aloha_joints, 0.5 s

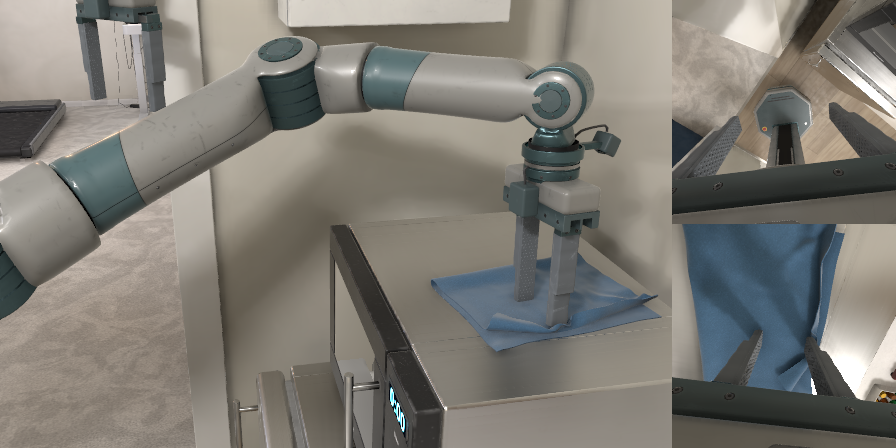R joints 112 14 93 70 65 87 135, 512 -723 17, -4 -6 -100, -62 -78 7, 62. L joints 131 8 -86 90 -49 98 -93, 438 -66 208, 0 0 -100, 0 -100 0, 128. Torso joints 741. Camera -246 -932 442, 76 52 -39, 57 -82 0
[2.292, 0.131, -1.506, 1.573, -0.850, 1.705, -1.623, 1.00, 1.946, 0.250, 1.615, 1.214, 1.137, 1.518, 2.356, 0.48, 0.741]

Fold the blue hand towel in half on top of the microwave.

[2.293, 0.131, -1.505, 1.572, -0.849, 1.706, -1.623, 1.00, 1.956, 0.292, 1.617, 1.196, 1.140, 1.522, 2.332, 0.61, 0.741]
